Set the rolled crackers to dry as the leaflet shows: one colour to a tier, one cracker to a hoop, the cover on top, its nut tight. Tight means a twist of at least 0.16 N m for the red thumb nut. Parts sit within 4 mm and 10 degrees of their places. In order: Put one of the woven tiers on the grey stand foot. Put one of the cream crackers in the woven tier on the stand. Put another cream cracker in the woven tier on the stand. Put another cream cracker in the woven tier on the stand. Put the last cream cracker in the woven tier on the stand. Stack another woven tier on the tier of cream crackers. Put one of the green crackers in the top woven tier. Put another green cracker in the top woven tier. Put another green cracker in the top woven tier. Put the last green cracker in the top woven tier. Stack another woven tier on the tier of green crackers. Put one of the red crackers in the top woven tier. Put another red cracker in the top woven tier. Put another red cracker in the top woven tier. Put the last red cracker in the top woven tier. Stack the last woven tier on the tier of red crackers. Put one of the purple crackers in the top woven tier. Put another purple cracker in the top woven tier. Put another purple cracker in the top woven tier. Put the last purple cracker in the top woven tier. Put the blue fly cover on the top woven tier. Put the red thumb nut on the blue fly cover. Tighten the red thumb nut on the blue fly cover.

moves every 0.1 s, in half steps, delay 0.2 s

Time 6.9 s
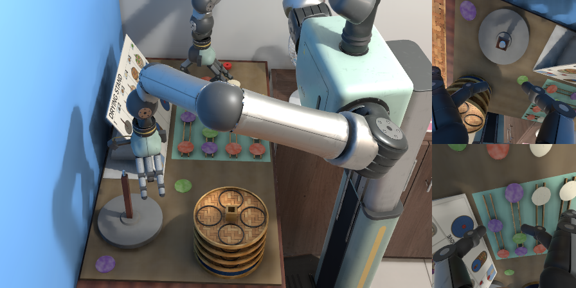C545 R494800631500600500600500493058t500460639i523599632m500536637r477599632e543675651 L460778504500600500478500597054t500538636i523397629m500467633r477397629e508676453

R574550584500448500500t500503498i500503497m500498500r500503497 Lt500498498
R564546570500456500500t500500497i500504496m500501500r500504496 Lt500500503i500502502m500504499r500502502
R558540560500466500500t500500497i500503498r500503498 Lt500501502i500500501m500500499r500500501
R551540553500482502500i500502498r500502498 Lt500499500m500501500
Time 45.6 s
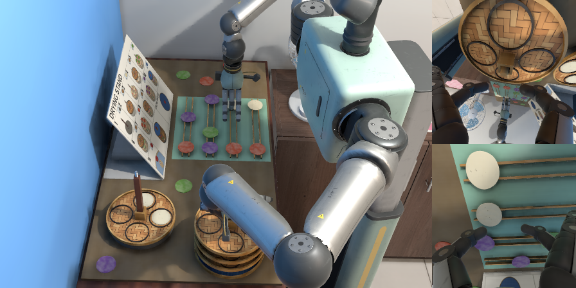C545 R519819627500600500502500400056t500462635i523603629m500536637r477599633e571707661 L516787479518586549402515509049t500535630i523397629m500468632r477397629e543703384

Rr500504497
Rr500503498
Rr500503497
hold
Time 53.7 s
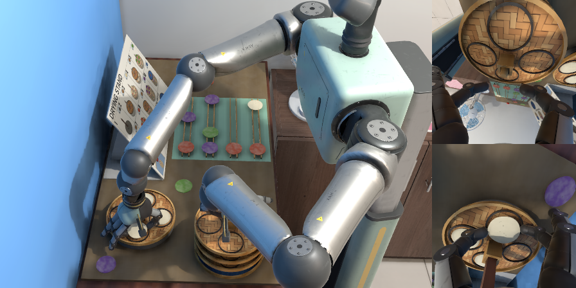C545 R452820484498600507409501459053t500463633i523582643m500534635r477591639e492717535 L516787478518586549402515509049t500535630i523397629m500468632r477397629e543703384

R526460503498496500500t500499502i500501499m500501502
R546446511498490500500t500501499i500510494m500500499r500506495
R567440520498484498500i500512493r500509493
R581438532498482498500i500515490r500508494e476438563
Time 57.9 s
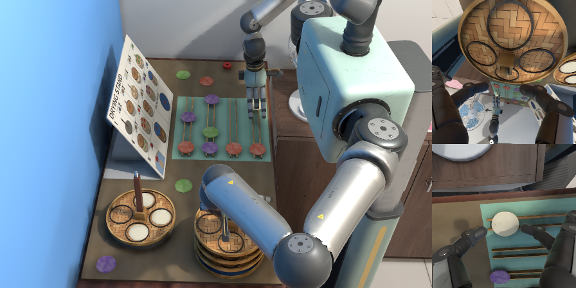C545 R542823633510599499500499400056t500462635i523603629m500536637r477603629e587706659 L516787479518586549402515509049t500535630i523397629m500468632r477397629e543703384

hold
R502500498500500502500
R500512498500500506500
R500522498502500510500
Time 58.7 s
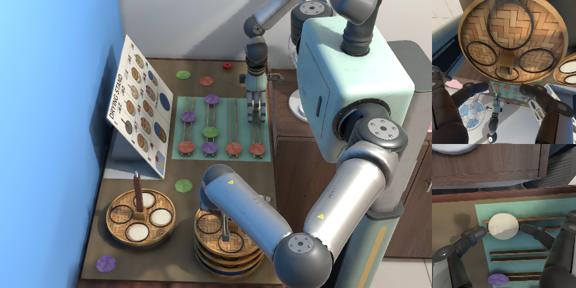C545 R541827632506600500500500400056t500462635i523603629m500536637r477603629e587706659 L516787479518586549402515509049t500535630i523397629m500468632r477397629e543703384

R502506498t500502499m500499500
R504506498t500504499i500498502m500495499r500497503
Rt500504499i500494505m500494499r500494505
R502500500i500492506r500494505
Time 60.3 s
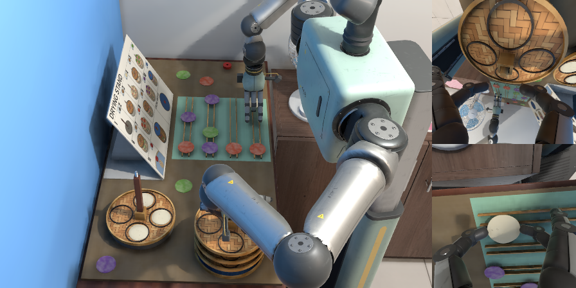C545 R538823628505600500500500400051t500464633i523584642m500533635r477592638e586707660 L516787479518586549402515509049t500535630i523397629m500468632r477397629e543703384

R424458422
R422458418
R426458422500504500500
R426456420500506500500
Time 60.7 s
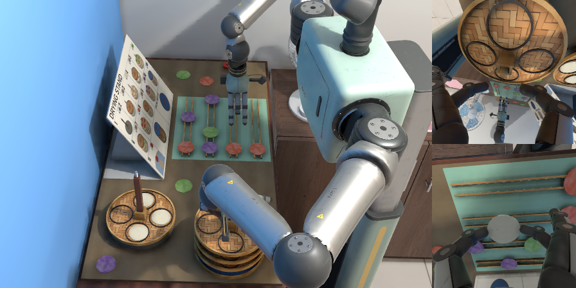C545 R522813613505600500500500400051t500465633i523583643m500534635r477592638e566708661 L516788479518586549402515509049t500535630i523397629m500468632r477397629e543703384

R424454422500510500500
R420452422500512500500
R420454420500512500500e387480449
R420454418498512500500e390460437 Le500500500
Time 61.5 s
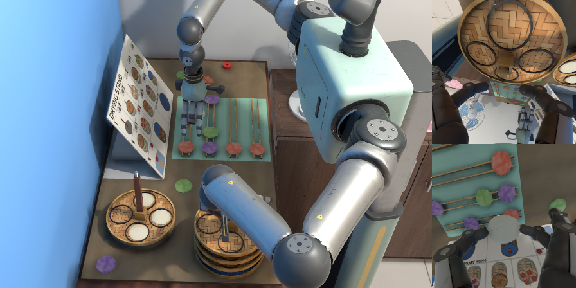C545 R488794579505600500485501401051t500465633i523583643m500534635r477592638e516701643 L516787479518586549402515509049t500535630i523397629m500468632r477397629e543703384

R424462418498514500500e435450408
R426462418500514502500
R430462416500512502500
R432464412498512500500e453478403
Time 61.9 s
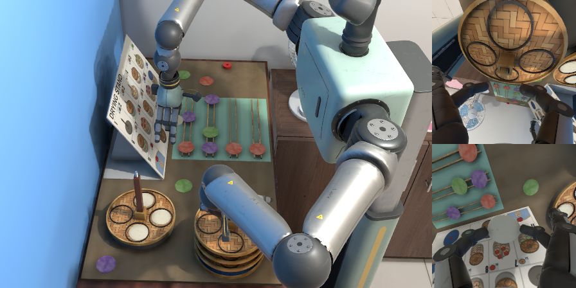C545 R471786561505600499475501403051t500465633i523583643m500534635r477592638e500689625 L516788479518586549402515509049t500535630i523397629m500468632r477397629e543703384

R435466408500512500500e461466393
R439468406500512502500e467472389
R441474402500512502500e471488389
R445482401500512502500e475502387
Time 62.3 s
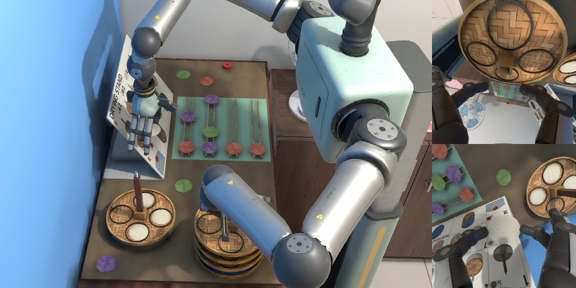C545 R456779542505600499467501406051t500465633i523583643m500534635r477592638e491682605 L516788479518586549402515509049t500535630i523397629m500468632r477397629e543703384

R449494399500512502500e481514380
R455504393498512502500e487522370
R465518395498512502500e495532374
R475534405500512502500e503542380
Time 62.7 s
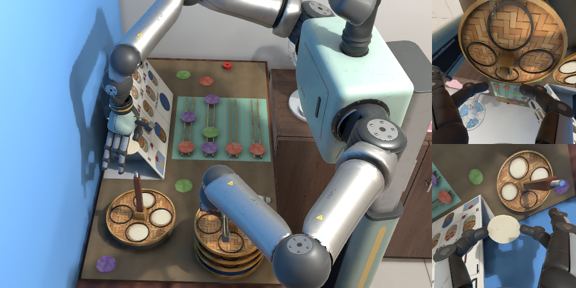C545 R444776519505600499458501409051t500465633i523583643m500534635r477592638e485682580 L516788479518586549402515509049t500535630i523397629m500468632r477397629e543703384

R484554428500512502500
R491566458498510502500
R498574486
R500576500
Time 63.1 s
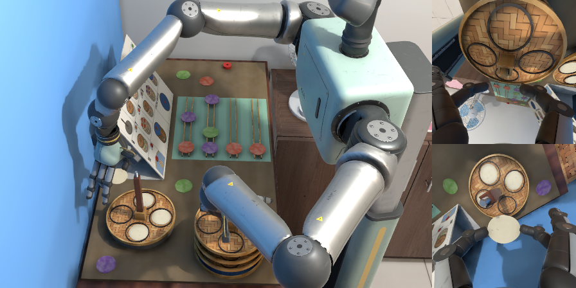C545 R438785501505600499450501413051t500465633i523583643m500534635r477592638e485690555 L516788478518586549402515509049t500535630i523397629m500468632r477397629e543703384

R502574504
R502572502
R502570502
R502564502
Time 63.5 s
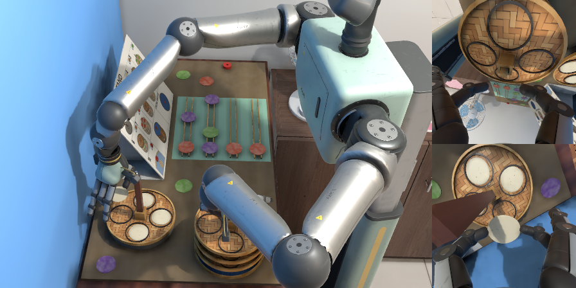C545 R438802499504600498449501414051t500465633i523583643m500534635r477592638e485701551 L516787479518586549402515509049t500535630i523397629m500468632r477397629e543703384

R502554504
R502546504
R504532504
R504518502
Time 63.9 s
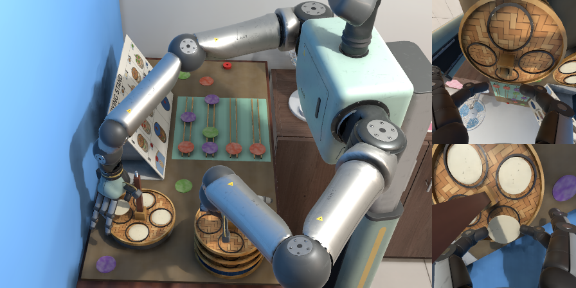C545 R438815499504600498449501414051t500465633i523583643m500534635r477592638e486711548 L516787478518586549402515509049t500535630i523397629m500468632r477397629e543703384

R504506502
hold
R504498504
hold
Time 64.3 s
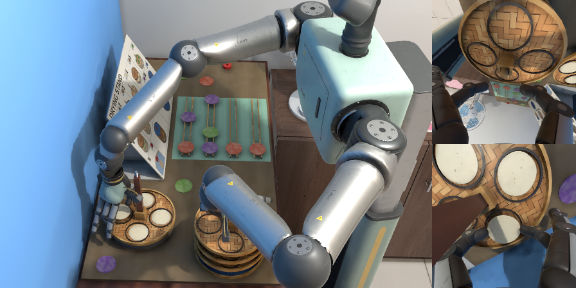C545 R438819499504600498449500414051t500465633i523583643m500534635r477592638e487715546 L516787478518586549402515509049t500535630i523397629m500468632r477397629e543703384

hold
hold
R504498506
R504498508
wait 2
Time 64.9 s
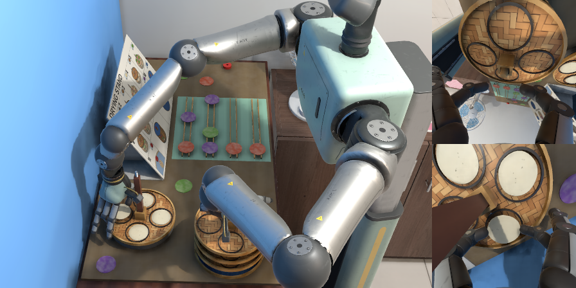C545 R438819500504600498449500414051t500465633i523583643m500534635r477592638e487715547 L516787478518586549402515509049t500535630i523397629m500468632r477397629e543703384

R504500502
R502502500
R502502500
Rt500503499m500496499
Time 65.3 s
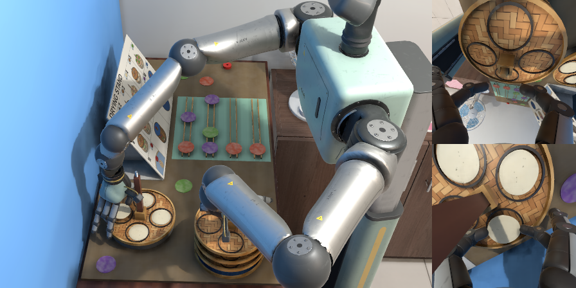C545 R438820500504600498449500414051t500465633i523583643m500534635r477592638e487715547 L516787478518586549402515509049t500535630i523397629m500468632r477397629e543703384

Rt500501500m500499500
Rt500500501m500500501
Rt500499501m500501501
R504496504m500499500
Rm500500501
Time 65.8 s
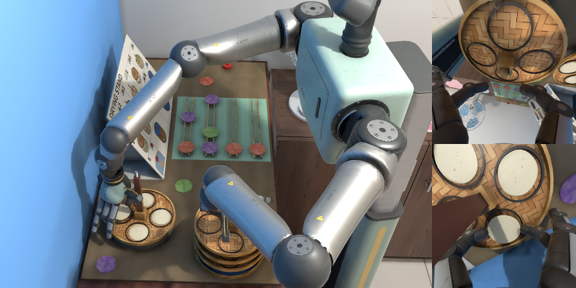C545 R438820499504600498449500414053t500464633i523583643m500535636r477592638e487715546 L516787478518586549402515509049t500535630i523397629m500468632r477397629e543703384

R502494502t500498504m500502504
R502484502
R504472502m500502504
R504468504t500499500i500508495m500501500r500504497
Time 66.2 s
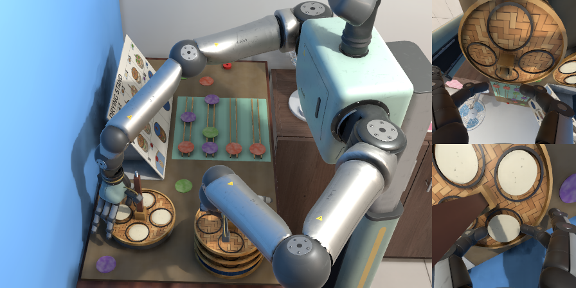C545 R438819499504600498449500414056t500462636i523583643m500536638r477592638e487715547 L516788478518586549402515509049t500535630i523397629m500468632r477397629e543703384

R504468504i500513492r500506495
R502480506t500499499i500513491r500509493
Ri500511493r500506495
Ri500508494r500505495
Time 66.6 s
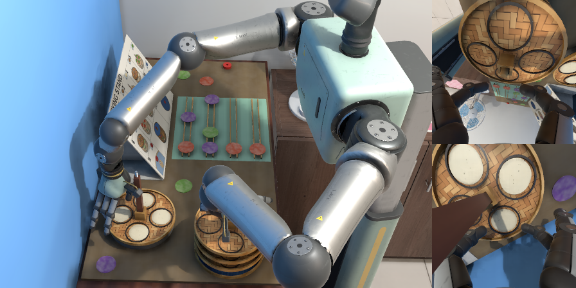C545 R438813499504600498449500414059t500461637i523591638m500537639r477595635e486711549 L516787478518586549402515509049t500535630i523397629m500468632r477397629e543703384

R504498502i500506495r500503497
R504498502500498500500t500502498m500499498
R504498496500488500500t500505493i500502498m500495493
R502498488500476500500t500508492m500492492r500501499
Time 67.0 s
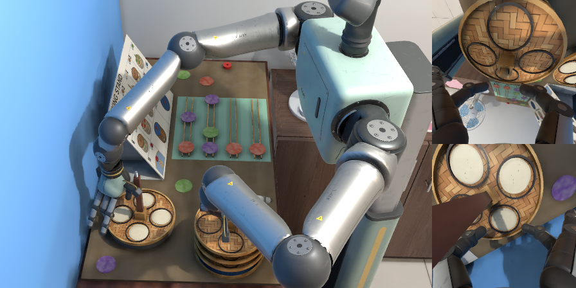C545 R438813499504600498449500414059t500461637i523601630m500537639r477601630e486710549 L516788478518586549402515509049t500535630i523397629m500468632r477397629e543703384

R502498482500462500500t500510494m500491494
R503498476500450500500m500490497
R505498470500442502500t500505499m500493499
R509498466500436502500t500504500m500495500
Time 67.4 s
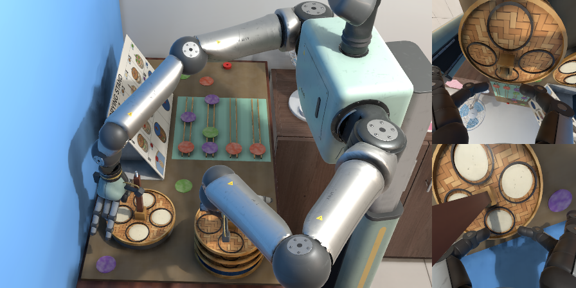C545 R438813496505600499469501405041t500470629i523602629m500528631r477602629e487711544 L516787478518586549402515509049t500535630i523397629m500468632r477397629e543703384

R517498466500430500500t500504501m500495500
R525500469500430500500t500506501e521506463
R531506477500430500500t500502500i500499501m500498499r500499501e515512476
R538514483500430500500t500499500i500501500m500499500r500501500e510516486
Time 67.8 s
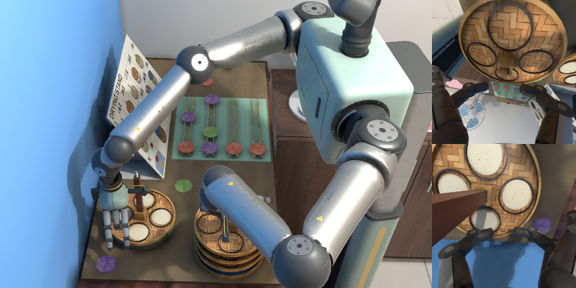C545 R440813488504600501518501402029t500475628i523602629m500521631r477602629e492711534 L516787478518586549402515509049t500535630i523397629m500468632r477397629e543703384

R540518489500434500500t500502500m500499500e504514498
R540516495500436500500t500500499m500499500r500500501e498512506
R534512499500446500500t500503499i500495504m500495498r500495504e496512508
R530510503500456500500t500503500i500499500m500500501r500499501e498512510
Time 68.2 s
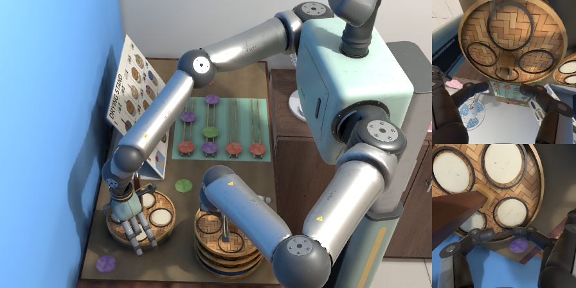C545 R447816484503600503564501423025t500476629i523603629m500520630r477603628e493712532 L516788478518586549402515509049t500535630i523397629m500468632r477397629e543703384

R524512503500468500500t500502500i500499500m500498500
R516510504500478500500t500500501i500503498m500502501
R510510502500488500500t500501500i500501499
R504504502t500501500i500501499
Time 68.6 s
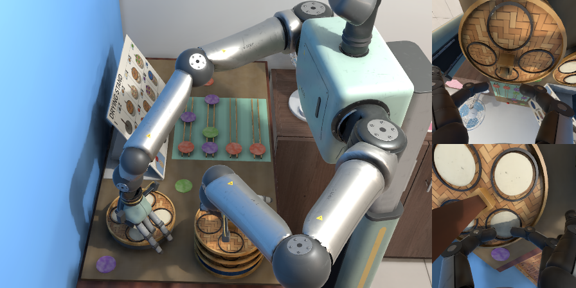C545 R452819484502600504584501446021t500479628i523601630m500518630r477601631e492713535 L516787478518586549402515509049t500535630i523397629m500468632r477397629e543702384

hold
Ri500503497
Ri500504496
Ri500504496
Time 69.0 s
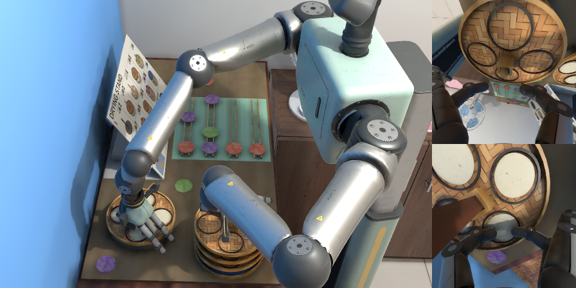C545 R453820483502600504586501449022t500479629i523599632m500519630r477602630e492714535 L516787478518586549402515509049t500535630i523397629m500468632r477397629e543703384

Rt500502500i500503497m500499500
R502498504498508500500t500505500m500495500
R502498504498516500500
R502498504500512500500t500501500m500498500
R502498504t500501499i500503497m500497498r500499500
Rt500499500i500504496m500499500r500500499
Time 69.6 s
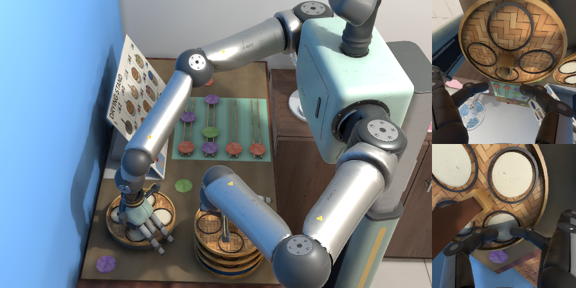C545 R453820483502600503583500444015t500483629i523599633m500516630r477602630e491714536 L516787478518586549402515509049t500535630i523397629m500468632r477397629e543703384

R504500504t500499500i500504496m500500501
R502500504t500501500i500503497m500497500r500502498
R500500504t500501500i500504496m500499500r500504496
R500500504m500498499r500504496
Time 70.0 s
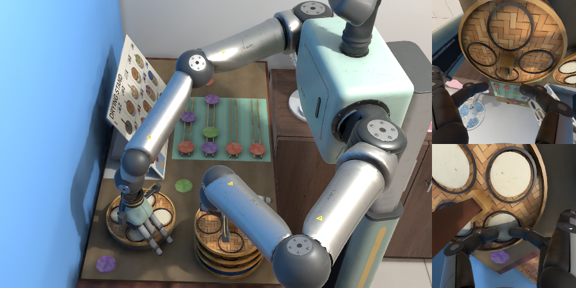C545 R453820483502600504582501442014t500483629i523598633m500514630r477599633e491715535 L516787478518586549402515509049t500535630i523397629m500468632r477397629e543703384

R500500504t500502500m500501500r500502498
R500500502
R500500502m500501501
R500500504r500502498
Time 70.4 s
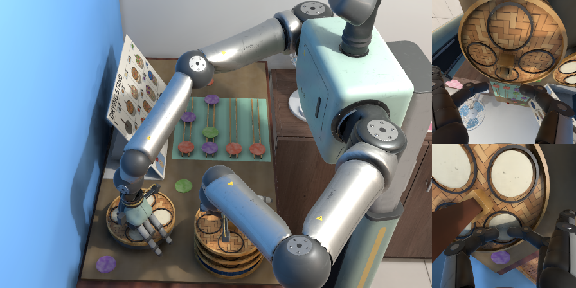C545 R452821484502600504582500442011t500484629i523597634m500513630r477598633e492715535 L516787478518586549402515509049t500535630i523397629m500468632r477397629e543703384

hold
R502500504r500503497
hold
Rr500505496
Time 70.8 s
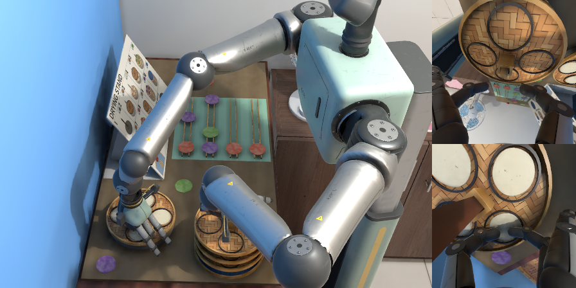C545 R451821484502600504582501442011t500485629i523597634m500514631r477595635e492716534 L516787478518586549402515509049t500535630i523397629m500468632r477397629e543703384

hold
hold
Rr500504496
R504500504r500504497
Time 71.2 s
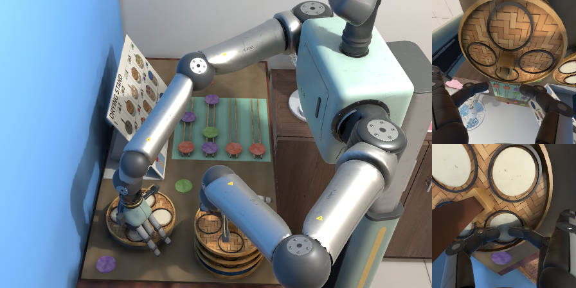C545 R451821484502600504582501442011t500485629i523597634m500514631r477598634e492716534 L516787478518586549402515509049t500535630i523397629m500468632r477397629e543703384

R506500504
R506502502
hold
hold
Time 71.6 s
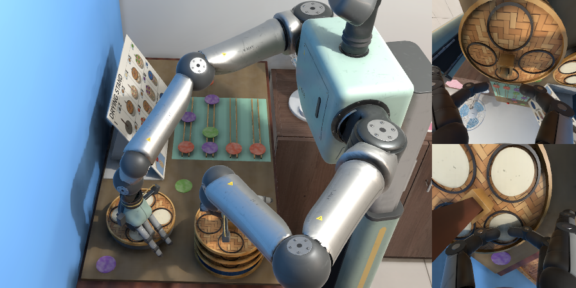C545 R452822483502600504582501442011t500485629i523597634m500513631r477601630e492716534 L516787478518586549402515509049t500535630i523397629m500468632r477397629e543703384

R502500504
R500500504500502500500t500500501
R500500504500504500500
R500500504500504500500
R498500504500504500500
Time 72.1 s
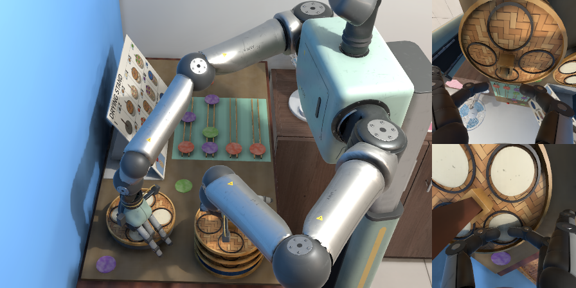C545 R452822483502600504581501442010t500485628i523597634m500513630r477602629e492716534 L516787478518586549402515509049t500535630i523397629m500468632r477397629e543703384

R498500504500504500500t500499501
R500498504500504500500
R500500504500504500500m500501501
hold
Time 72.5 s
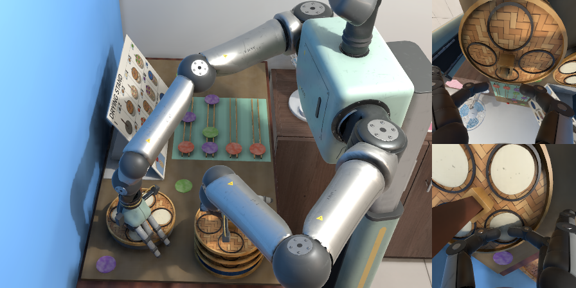C545 R451822483502600504580501440010t500486629i523597634m500513630r477602629e493717533 L516787478518586549402515509049t500535630i523397629m500468632r477397629e543703384

Rt500498501
hold
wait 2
R502500502500502500500
R500500502500504500500
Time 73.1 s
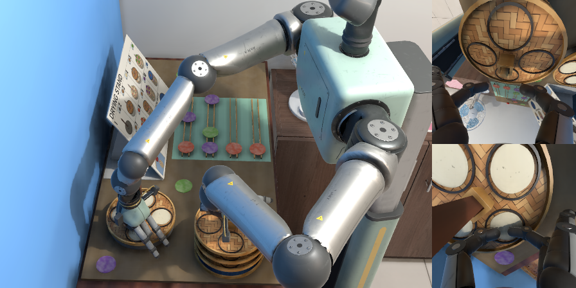C545 R450822483502600504579501438011t500485629i523597634m500513631r477602629e493717533 L516787478518586549402515509049t500535630i523397629m500468632r477397629e543703384

R500500504498504502500
R500500504498504502500
R500500504500504500500
R500500504
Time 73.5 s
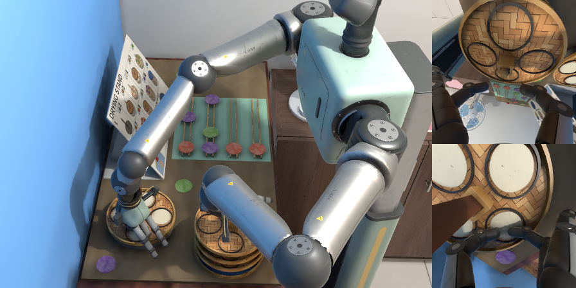C545 R450822483502600503577501436011t500485629i523597634m500514631r477602629e493717533 L516787478518586549402515509049t500535630i523397629m500468632r477397629e543703384

hold
hold
hold
hold
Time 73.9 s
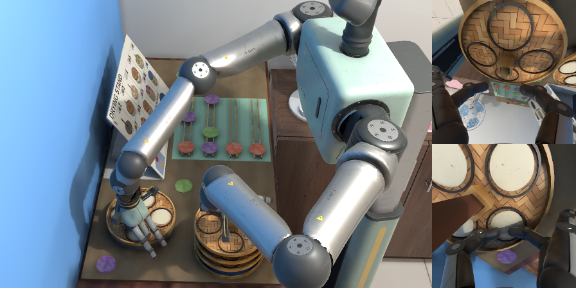C545 R449822483502600504576501435011t500485629i523597634m500514631r477602629e494718532 L516787478518586549402515509049t500535630i523397629m500468632r477397629e543703384

R504494502
R506488502
R506480502
R506472502t500499500m500501500
R506468502t500496499m500505499
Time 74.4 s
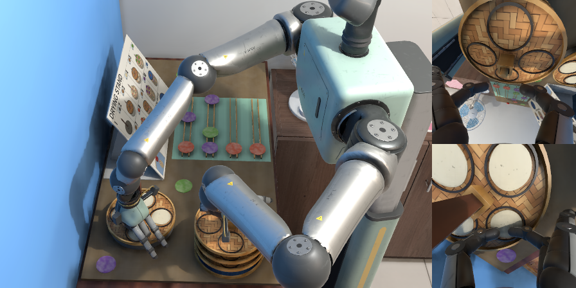C545 R450820483502600504576501435012t500484629i523597634m500514631r477602629e493717533 L516788478518586549402515509049t500535630i523397629m500468632r477397629e543703384

R506472502t500494499m500506499
R504482502
Rt500497500
hold
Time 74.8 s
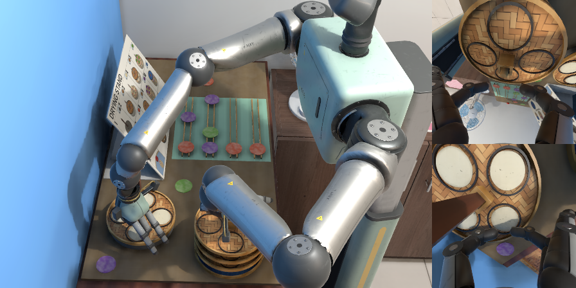C545 R450815483502600504576501435020t500480629i523597634m500518630r477602629e492713534 L516787478518586549402515509049t500535630i523397629m500468632r477397629e543703384

hold
R504484504t500499500m500501500 L506516504500502500500t500499499
R504466506t500496500m500504500 L510534504500504500500t500498499m500501499
R502450506t500492501m500508500 L508538504m500502499
R502440506t500489501m500510500 L502532504t500497499i500505504m500504499r500503502
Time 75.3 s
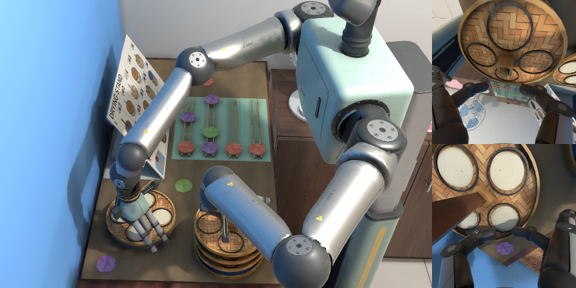C545 R451813483502600504576501435024t500478629i523597634m500520630r477602629e491712535 L516789478518585549402515510049t500535630i523397629m500468632r477397629e543703385

R504432504t500488504m500511504 L500522504t500498499i500500501m500502499r500500499
R504430502t500490505m500510506 L502514504t500495499i500499499m500505499r500499499
R502426502 L502508502t500492500m500505500
R502426504e506450498 Lt500492500m500506500
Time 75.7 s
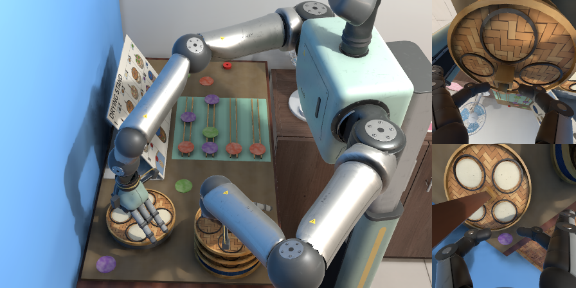C545 R451801483502600504576501435043t500469630i523597634m500530631r477602629e490704538 L517796479519585549402515511044t500532629i523400631m500470631r477400631e541707385

R502420510500496500500e506438506 L502502502t500490500m500508500
R503414520500490500500e506430516 L502502502t500491500
R505418548500486500500e499428546 Lt500495500m500501500
R508430574500484500500t500499500e496426572 Lt500504499i500502502m500503498r500502502
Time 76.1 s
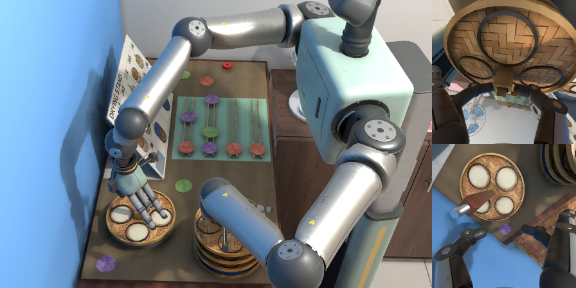C545 R450785483501600504577501436056t500462634i523597634m500536636r477602629e490692540 L517797479519585549402515511030t500524629i523398629m500477631r477397629e541708386

R511452600498482498500e493438594 Lt500504498i500506505m500506497r500506505
R515474614500480498500
R519490622500480500500 L500492502t500498499i500506505m500506498r500506505
R523498619500480500500 L498480502i500506505r500506505
